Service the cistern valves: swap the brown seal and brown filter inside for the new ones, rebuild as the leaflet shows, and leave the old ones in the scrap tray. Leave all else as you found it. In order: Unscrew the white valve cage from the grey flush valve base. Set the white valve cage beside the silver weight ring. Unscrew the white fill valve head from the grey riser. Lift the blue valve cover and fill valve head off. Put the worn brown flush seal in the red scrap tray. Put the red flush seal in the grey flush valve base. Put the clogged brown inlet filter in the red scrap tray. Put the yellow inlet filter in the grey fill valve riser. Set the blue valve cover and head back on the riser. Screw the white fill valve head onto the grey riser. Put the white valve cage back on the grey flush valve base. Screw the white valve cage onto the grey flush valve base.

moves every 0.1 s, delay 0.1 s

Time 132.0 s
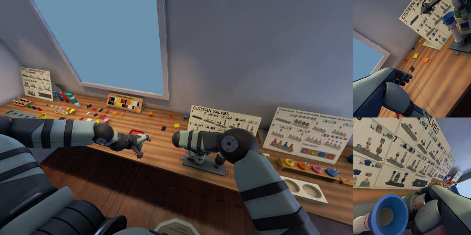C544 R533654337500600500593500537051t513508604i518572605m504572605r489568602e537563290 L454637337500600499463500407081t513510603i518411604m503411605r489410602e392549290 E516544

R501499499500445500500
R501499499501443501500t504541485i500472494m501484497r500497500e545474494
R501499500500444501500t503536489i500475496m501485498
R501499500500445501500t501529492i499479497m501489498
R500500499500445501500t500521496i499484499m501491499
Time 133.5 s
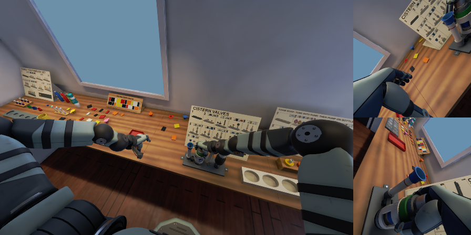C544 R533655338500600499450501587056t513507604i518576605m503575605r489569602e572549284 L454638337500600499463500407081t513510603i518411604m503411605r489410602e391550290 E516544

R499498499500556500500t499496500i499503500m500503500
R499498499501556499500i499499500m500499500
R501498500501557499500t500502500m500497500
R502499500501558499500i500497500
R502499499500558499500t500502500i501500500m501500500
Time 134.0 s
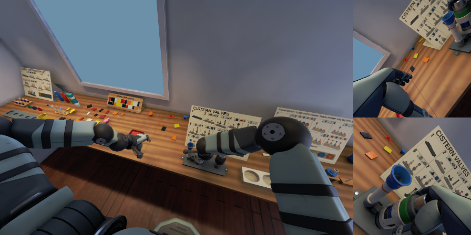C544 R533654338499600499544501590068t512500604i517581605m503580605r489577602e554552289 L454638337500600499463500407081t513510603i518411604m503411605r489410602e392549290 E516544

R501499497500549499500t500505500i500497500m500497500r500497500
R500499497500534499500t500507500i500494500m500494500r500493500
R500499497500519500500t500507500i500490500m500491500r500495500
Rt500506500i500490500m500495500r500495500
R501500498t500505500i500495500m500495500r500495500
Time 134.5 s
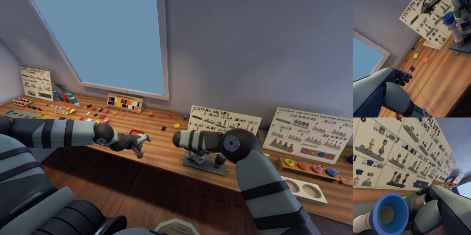C544 R533654337500600500593500537054t513507604i518574605m503574605r489572602e538564290 L454638337500600499463500407081t513510603i518411604m503411605r489410602e392549290 E516544

Rt500510500i500495500m500498500
R501500499500485500500t502528496i499486499m500493499
R501500499500463500500t504543487i499476496m500488497
R501499499501448500500t504545484i499473495m501486497
R502500498501443500500t504543484i500472495m501485497r500498500e545473495
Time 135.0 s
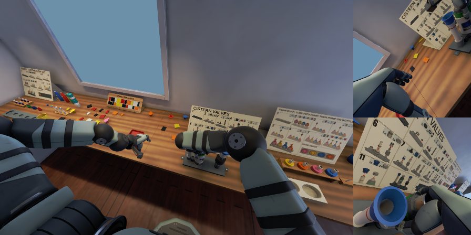C544 R534654338500600499582501557048t513511605i517572605m503571605r489567602e543560291 L454638337500600499463500407081t513510603i518411604m503411605r489410602e392549290 E516544

R502500499500443501500t504539486i500474495m501486497
R501500499500444501500t503533490i500478497m501488498
R501500499500445500500t502525494i499483498m501491498
R500500499500445500500t501516497i499488499m501494499
R500500499500451501500t500509499i500494500m500497500
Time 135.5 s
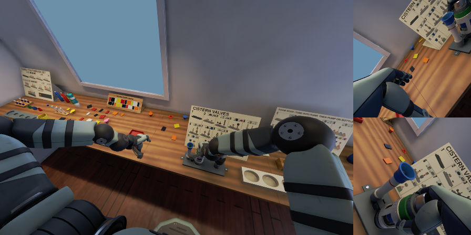C544 R533654338500600499495501600048t513511604i518572605m503571605r489566602e565549286 L454638337500600499463500407081t513510603i518411604m503411605r489410602e391549291 E516544

R500499499501464501500t500501500i500499500m500499500
R500499498500479501500t500501500i501500500m500501500r500501500
R499500498500491500500t500501500i500501500
Rt500501500i500501500m500501500r500502500
Rt501500500i500501500m500501500r500502500
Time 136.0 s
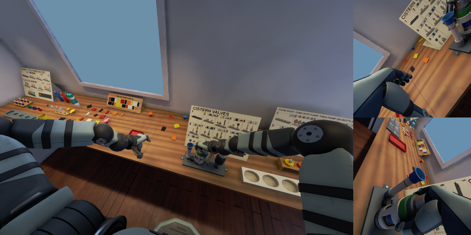C544 R533654338500600500443500582052t512508604i518574605m503573605r489566602e573549284 L454638337500600499463500407081t513510603i518411604m503411605r489410602e391550290 E516544

R500499499500511501500t501497500i500504500m500505500r500505500
R500500499500533501500t501492500i500508500m500509500r500510500
R500500499500549500500t501490500r500510500
R500499499500555499500t500494500i500504500m501503500
R500498499500556499500t500499500i499500500m501499500
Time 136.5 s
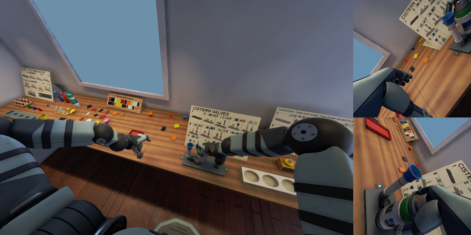C544 R533655337499600499479501598067t513502604i518581605m503581606r489576603e567548285 L454638337500600499463500407081t513510603i518411604m503411605r489410602e391550290 E516544

R501498500501557499500i500498500m500497500
R502499500501558499500i500497500m500497500
R502499500500558499500i500497500
R502499499500553499500t500503500m500498500r500498500
R501500498500539499500t500507500i500496500m500495500r500494500
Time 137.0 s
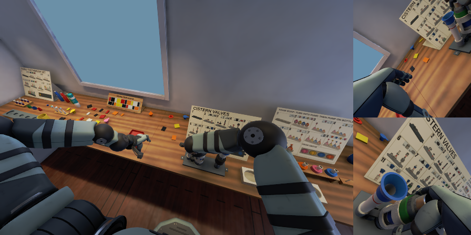C544 R533654338499600499573501569066t513500604i518579605m503578605r489578602e546557290 L454638337500600499463500407081t513510603i518411604m503411605r489410602e392549290 E516544

R500500497500523500500t500510500i500493500m500492500r500491500
R501499498500510500500t500505500i500490500m500495500r500496500
R501498498t500504500i500495500m500495500r500495500
Rt500504500i500499500m500499500
Rt501523497i500489500m500494499
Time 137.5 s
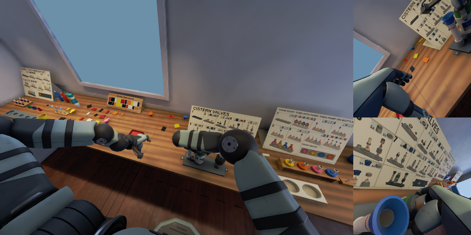C544 R533654338500600499594501535052t513507604i518572605m503572606r489571602e537564291 L454638337500600499463500407081t513510603i518411604m503411605r489410602e392549290 E516544

Rt503539489i499479497m500489497
Rt504545483i499473495m500485496
R502499499501492500500t504542485
R503499499501472500500t503540486m501484497r500497500e523485501
R503499499500453500500t502535489i500477496m501486497
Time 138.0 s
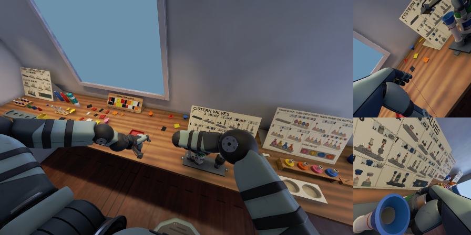C544 R533654338500600500592500539048t513512604i517572605m503572605r489568602e538564290 L454638337500600499463500407081t513510603i518411604m503411605r489410602e392549290 E516544

R503499499500445500500t501528493i500482498m501489498
R502499499500443500500t500520496i500487499m501492499
R501500499500443500500t499515498i499490500m501494500
R501500499501444501500t499510499i499493500m501495500
R501499498501445501500t499508500i499495500m500496500
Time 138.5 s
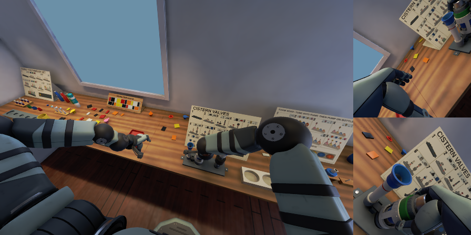C544 R533654338501600499523501597049t513510604i518572605m503571605r489565602e558550288 L454638337500600499463500407081t513510603i518411604m503411605r489410602e392549291 E516544

R501499498500447501500i500495500
R500499498500458501500t500503500i500498500m500499500
R500499498501472501500t500501500i501500500m501500500
R500500498501486501500t500500499i500501500m500501500r500501500
Rt500500499i500501500m500501500r500502500
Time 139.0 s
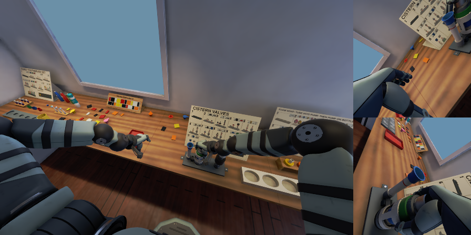C544 R533654338500600500446500584052t513508605i518572606m503572606r489565602e572549284 L454638337500600499463500407081t513510603i518411604m503411605r489410602e391549290 E516544

Rt500499500i500501500m500501500
R501500499500504500500t500497500i500503500m500503500r500504500
R501500499499523500500t500492500i500506500m500507500r500509500e494499502
R500499499499544500500i500507500r500511500
R499498499500554499500t500496500i500504500m500503500
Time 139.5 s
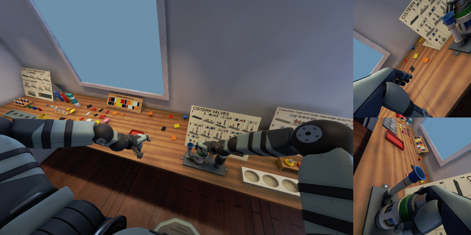C544 R533655338500600499454501589059t513504604i518576606m503576606r489570603e572549284 L454638337500600499463500407081t513510603i518411604m503411605r489410602e391549290 E516544

R499497499501556499500i500501500
R499498499501556499500i500498500m500498500
R500498500501557499500i500497500
R501499499500558499500
R502500498500557499500t500503501i500500499r500499500
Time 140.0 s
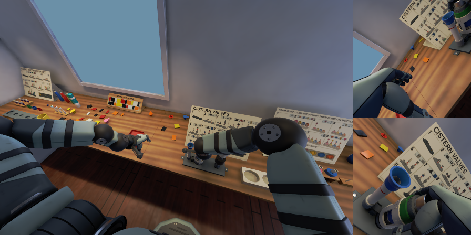C544 R533654338499600499550501587065t512500604i518579606m503578606r489578602e552553289 L454638337500600499463500407081t513510603i518411604m503411605r489410602e392549290 E516544

R501500497500545499500t500506501i500497500m500496500r500496500
R500499497501529500500t500507500i500494500m500493500r500492500
R501499498501514500500t500508499r500490500
R501499498500505500500t500502500i500495500m500495500r500496500
Rt500499500i500499500m500495500r500496500
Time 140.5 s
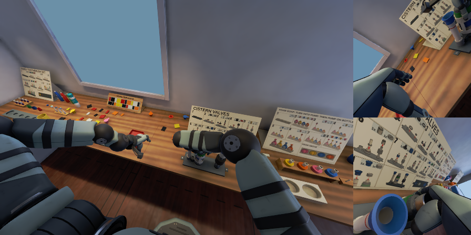C544 R533654338500600500593500536053t513507605i518573605m503572606r489571602e538564291 L454638337500600499463500407081t513510603i518411604m503411605r489410602e392549290 E516544

R501499498500497500500t501515499i500492500m500496499
R501500499500479500500t502534493i499482498m500492498
R501500499500457500500t504547484i499474495m500488497
R501499498500445500500t504543485m501486497e541472497
R501499498500443500500t504541485i500473494m501484496r500497500
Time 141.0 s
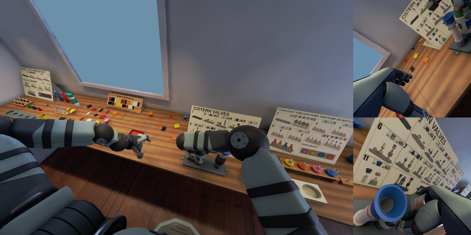C544 R534654338500600500578500562048t512511605i518572605m503571605r489567602e544559290 L454638337500600499463500407081t513510603i518411604m503411605r489410602e392549290 E516544

R501500499500444501500t503536489i500476496m501486497
R501500499500445501500t502528493i499481498m501489498
R500500498500445501500t502520497i499486499m500492499
R500500498500445501500t501512498i499491499m500494499
R500499499501460501500t501507499i499493499m500495499
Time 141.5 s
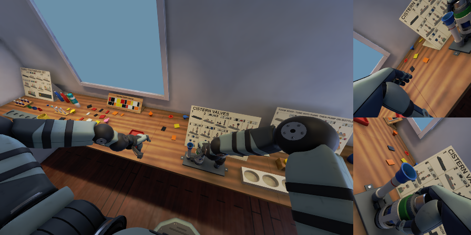C544 R533654338500600499489501599048t512511605i518572605m503571605r489565603e566548286 L454638337500600499463500407081t513510603i518411604m503411605r489410602e391549290 E516544

R501499499501481501500i499493500m501494500r500496500
Rt501507500i500493500
R500499499500500500500t500508500m500496500
Rt500512499i500493500m500496499
Rt501515498i500492499m500495499r500500499
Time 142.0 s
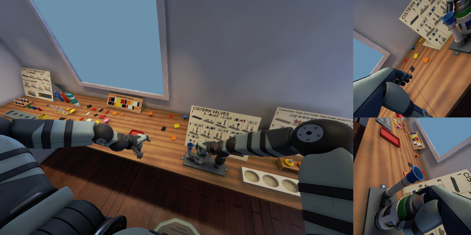C544 R533654338500600500455500589046t513510605i518570605m503568606r489562603e573549284 L454638337500600499463500407081t513510603i518411604m503411605r489410602e391550290 E516544

R501498499t501518497i500490499
R501495499t502521497i499488499m500493499r500498499
R500493499
R500493499
Rt501523496i499486498m501492498
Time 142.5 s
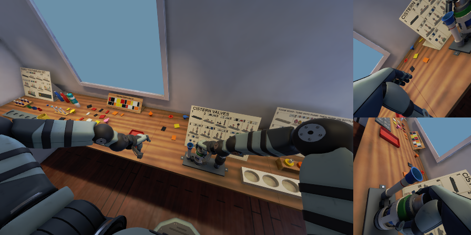C544 R533653338500600500455500589048t513509605i518571605m503569606r489561602e572548283 L454638337500600499463500407081t513510603i518411604m503411605r489410602e391549290 E516544

R501497499t501525495i500485498m501491498
Rt501527494i500484498
Rt501526495
R501498499i499485498
R501491499t501524495i499486498
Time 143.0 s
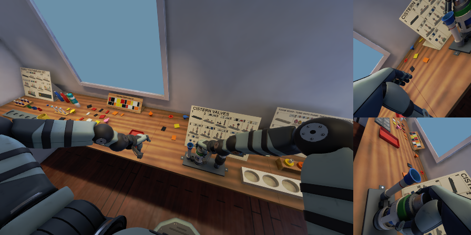C544 R533652338500600500455500589048t513509605i519571605m503569606r489561602e572547283 L454638337500600499463500407081t513510603i518411604m503411605r489410602e391549290 E516544

R501482499t501522496m501492498
R500474498t500521497i499488499
R500470498t500520497m501493499e503482489
R500473499t500519497i499489499r501500500
R501479499m500493499
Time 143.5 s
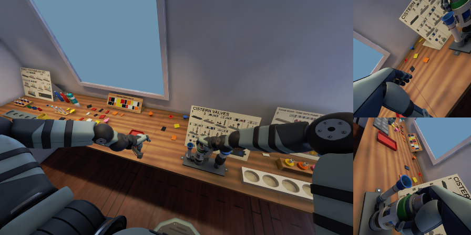C544 R533642338500600500455500589048t512509605i518570605m503569605r489561602e573540280 L454638337500600499463500407081t513510603i518411604m503411605r489410602e391549290 E516544

R501488499
R501495499t501521497i499488499m500492499r500499500
Rt501524496i499487499
Rm501491498
R500498499t501523496
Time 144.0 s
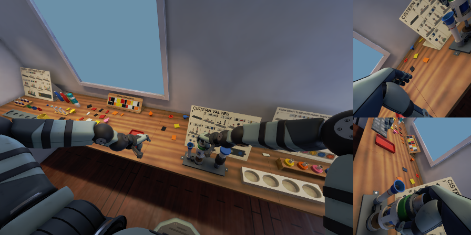C544 R533637338500600500455500589048t512509604i518571605m503569606r490561602e573536277 L454637337500600499463500407081t513510603i518411604m503411605r489410602e391549290 E516544

R501489498i499486499
R501478498
R501465497
R502454497500501500500
R503447497
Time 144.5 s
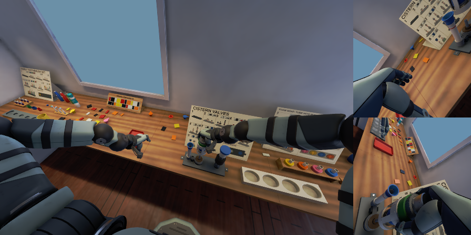C544 R533626338500600500455500589048t512509604i518571606m503569606r490561602e573531273 L454638337500600499463500407081t513510603i518411604m503411605r489410602e391549290 E516544

R505447497
R515456497500501500500
R530468498
R545482499
R554491499500501501500
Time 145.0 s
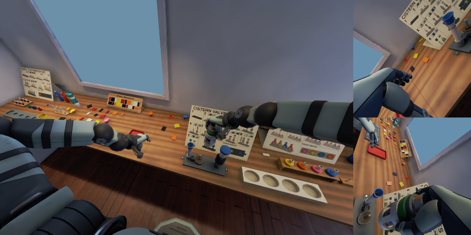C544 R542604337500600500456500590048t512509604i518571606m503569606r490561602e577519260 L454638337500600499463500407081t513510603i518411604m503411605r489410602e392549290 E516544

R558496497e531508486
R557498495500501500500e529509486
R557501495t502524496
R555504496500501499500
R549510496
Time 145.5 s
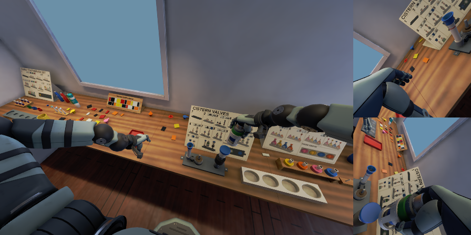C544 R571604336500600500458500591048t512509604i518571606m503569606r490561602e591522251 L454638337500600499463500407081t513510603i518411604m503411605r489410602e391550290 E516544

R541518497500501500500
R528531497
R515543496500501500500
R505551497
R500554499
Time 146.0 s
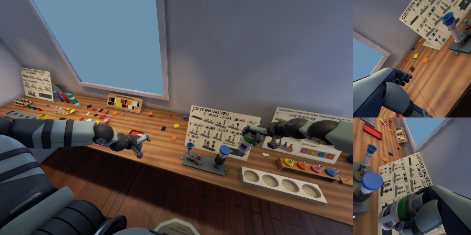C544 R587620334500600500459500591048t513509605i518571606m503569606r490561602e599531252 L454638337500600499463500407081t513510603i518411604m503411605r489410602e391550290 E516544

R499555499
R500554498500501500500
R500553498
R500551499e504540518
R500543499
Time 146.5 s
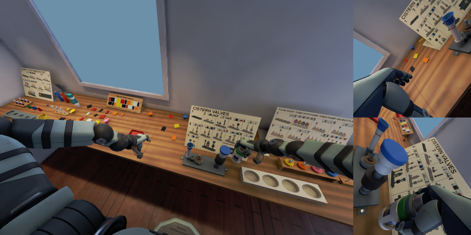C544 R587649334500600499460501592048t513509605i518571606m503569606r490561602e602547263 L454638337500600499463500407081t513510603i518411604m503411605r489410602e391550290 E516544

R501533499
R500522499
R500516498
R500510499
R500507499t501519498i500489499m500493499
